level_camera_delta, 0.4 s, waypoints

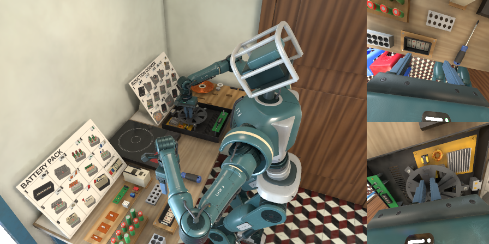R -9 977 1242, 8 100 -4, -91 9 41, 13. L -91 886 698, 0 100 1, 40 -1 92, 80. Base. Camera 1856, -3 64 77, 100 4 0

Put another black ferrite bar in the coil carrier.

R498513497500499500488 L500500500
